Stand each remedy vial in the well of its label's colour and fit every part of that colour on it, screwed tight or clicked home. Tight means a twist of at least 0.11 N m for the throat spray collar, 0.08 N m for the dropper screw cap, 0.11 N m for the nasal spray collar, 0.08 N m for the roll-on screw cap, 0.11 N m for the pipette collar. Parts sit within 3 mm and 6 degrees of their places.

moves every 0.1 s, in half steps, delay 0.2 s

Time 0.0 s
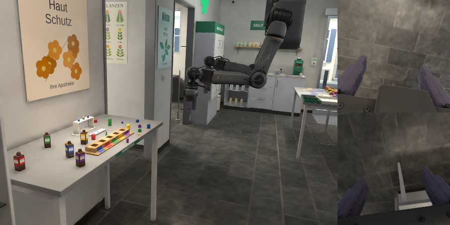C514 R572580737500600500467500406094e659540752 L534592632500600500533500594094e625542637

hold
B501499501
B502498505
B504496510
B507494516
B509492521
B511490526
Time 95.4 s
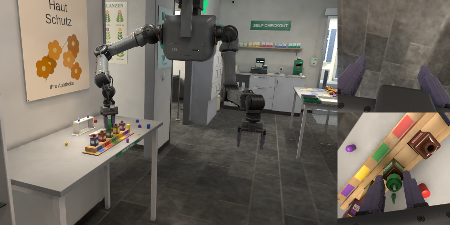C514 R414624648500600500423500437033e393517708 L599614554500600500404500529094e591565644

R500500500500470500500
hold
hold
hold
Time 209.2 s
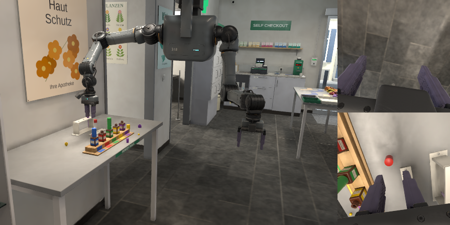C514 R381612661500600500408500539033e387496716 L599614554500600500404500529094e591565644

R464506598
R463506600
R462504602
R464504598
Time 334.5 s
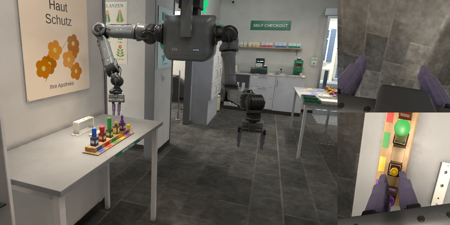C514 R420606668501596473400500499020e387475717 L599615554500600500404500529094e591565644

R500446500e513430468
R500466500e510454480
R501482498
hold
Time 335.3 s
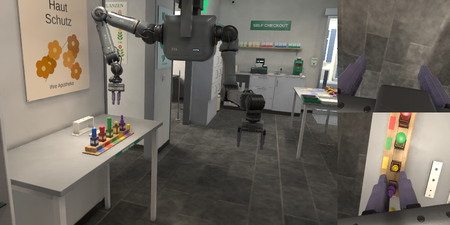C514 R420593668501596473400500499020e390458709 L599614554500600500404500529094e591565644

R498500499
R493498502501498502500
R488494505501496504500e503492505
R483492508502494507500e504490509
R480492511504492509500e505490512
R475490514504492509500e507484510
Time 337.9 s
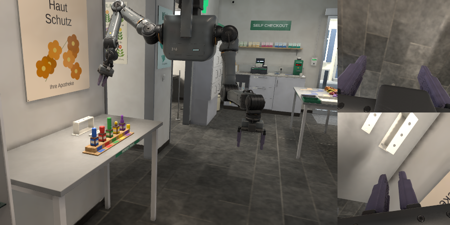C514 R387571715463593506418470452020e416445757 L599615554500600500404500529094e591565644

R541522537509494490500e534548556
R547526530508492488500e533552551
R552530523504492487500e536554548
R554532514503490484500e533558543
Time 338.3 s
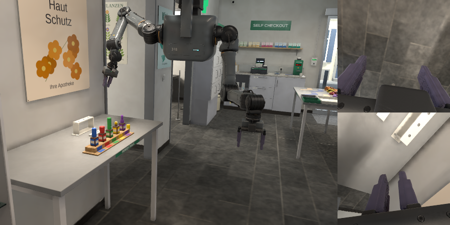C514 R394574724467594510419477447020e423452767 L599615554500600500404500529094e591565644

R557532504503488484500e527560535
R559532498501488484500e528560531
R559532492498488485500e528558527
R556532487496488484500e523560521
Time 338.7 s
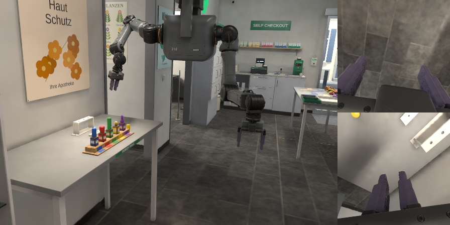C514 R406581727477597510421488440020e430464777 L599615554500600500404500529094e591565644

R553530482496488484500e518558516
R551526481496486486500e519550514
R547522480495486488500e520544510
R543518479495488488500e517544507
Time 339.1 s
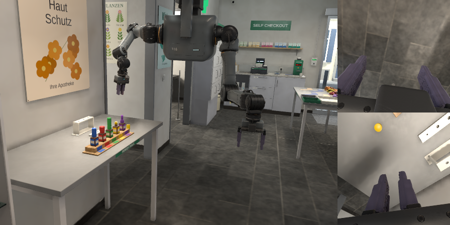C514 R420588724489599506427496432020e437480782 L599615554500600500404500529094e591565644

R539516480497490489500e510544503
R532512482496492491500e510534503
R525510484496492493500e509526498
R520508487497494495500e504520499
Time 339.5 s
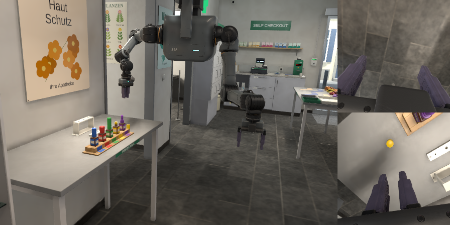C514 R429592719497600502433499425020e440489783 L599614554500600500404500529094e591565644

R513506491499496498500e504516501
R507502496499498498500
R502500499
hold
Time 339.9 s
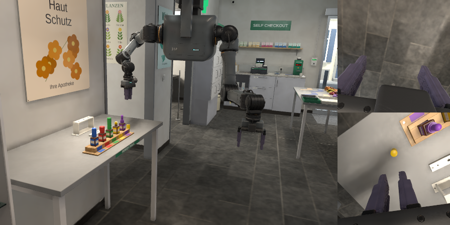C514 R432594717500600500437500423020e441492783 L599614554500600500404500529094e591565644

hold
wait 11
R499500498
hold
hold
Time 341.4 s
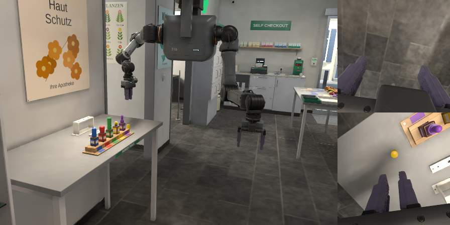C514 R433594717500600500437500423020e441492784 L599614554500600500404500529094e591565644

hold
hold
R498500499
hold
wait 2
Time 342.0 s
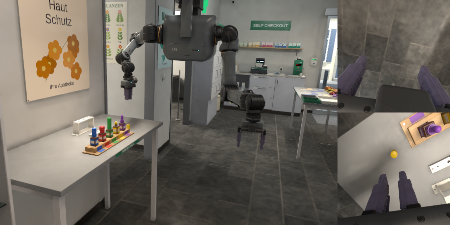C514 R432594716500600500437500423020e441492783 L599614554500600500404500529094e591565644

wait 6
R498498501
R492498506501500502500
R484498512503500505500e494486498
R477498516505502506500e481476494 Le500500500
R470496518507502506500e474470488
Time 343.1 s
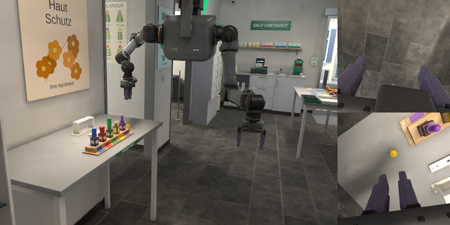C514 R432594717500600500437500423020e441492783 L599614554500600500404500529094e591565644

R465496521508502509500e470464489
R458496521508502509500e463460483
R454492524508500509500e462452481
R448492520507500510500e457452475
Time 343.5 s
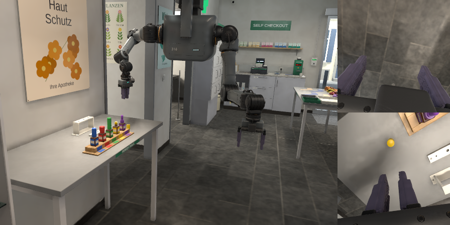C514 R424593722494600506435501424020e433483781 L599615554500600500404500529094e591565644

R449494517507500512500e453448468
R449494512507500512500e447452460
R448498508507498510500e446456455
R450502500505496510500e444460448
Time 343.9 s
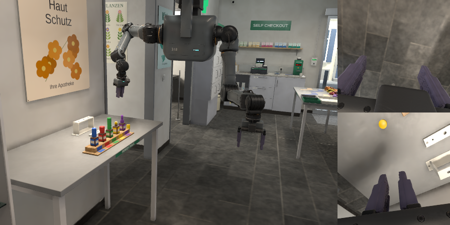C514 R414591725487599511435500424020e426475776 L599615554500600500404500529094e591565644

R456506495504496509500e445466445
R462512489502496507500e444474440
R470518483501496504500e444484434
R479526477499496502500e446490434
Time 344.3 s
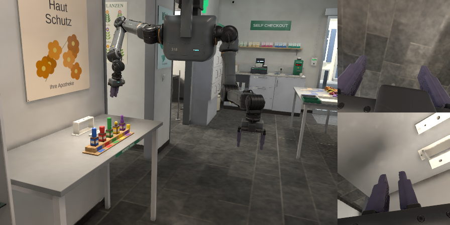C514 R404592726479597515437499422020e414466765 L599614554500600500404500529094e591565644

R490534476496496501500e450502434
R499540475496498499500e454510437
R512544474495500496500e458524436
R522550475493500494500e464532444
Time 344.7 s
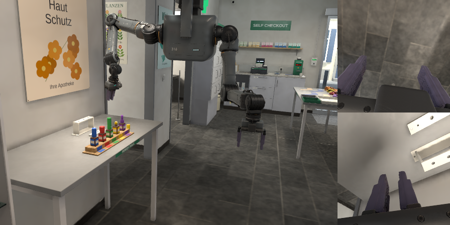C514 R399598722477596513439497421020e402464750 L599614554500600500404500529094e591565644

R533552480493502494500e469538449
R540554483494504492500e473544455
R546554486493506490500e480550461
R550552492493506490500e486548471
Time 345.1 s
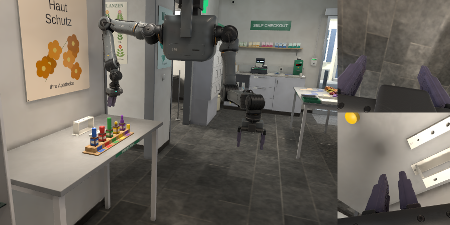C514 R404610716482598509438496421020e392474735 L599614554500600500404500529094e591565644

R553548497493508490500e492550479
R555544497493510490500e496552484
R553540503495510490500e497546489
R551536504496510493500
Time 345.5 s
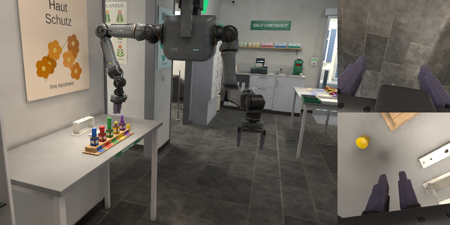C514 R416621714490599504434497425020e389485729 L599614554500600500404500529094e591565644

R546530505496510493500
R540524505496510493500
R533520507497508495500
R527516506499506496500
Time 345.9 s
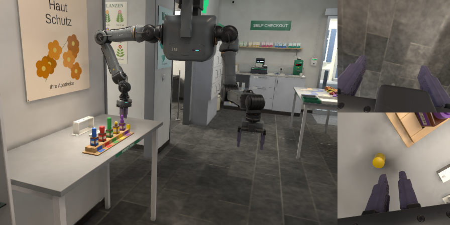C514 R426629715497600501428499431020e390494728 L599614554500600500404500529094e591565644

R522512504499506496500
R513506504
R506502502
hold
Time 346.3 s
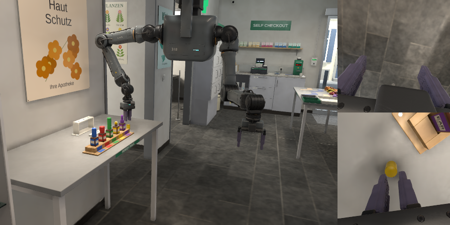C514 R432632716500600501425500434020e390497728 L599614554500600500404500529094e591565644

hold
hold
R500506500500500500520
R500510500
R500510500
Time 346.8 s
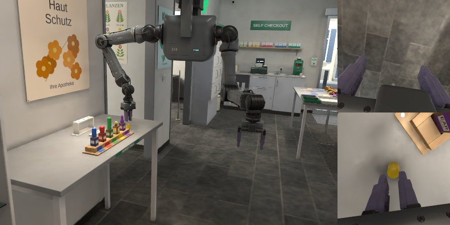C514 R432632716500600500424500435020e390498728 L599614554500600500404500529094e591565644

R500510500
hold
hold
R499500502
